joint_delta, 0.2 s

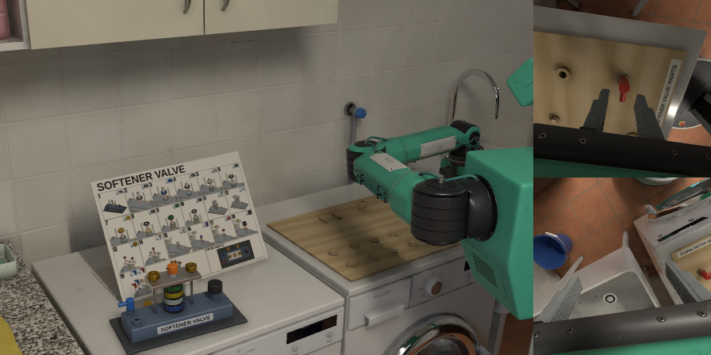R joints 81 66 -61 122 98 -110 56, 460 -334 216, 0 0 -100, 0 100 0, 110. L joints 85 1 -85 75 -96 92 -1, 597 -116 84, 0 -1 -100, -96 -27 0, 34. Torso joints 606. Base. Camera -1030 911 869, 90 -25 -37, -26 -97 2

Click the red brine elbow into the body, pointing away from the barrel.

L494496496495496495507500 B500500500
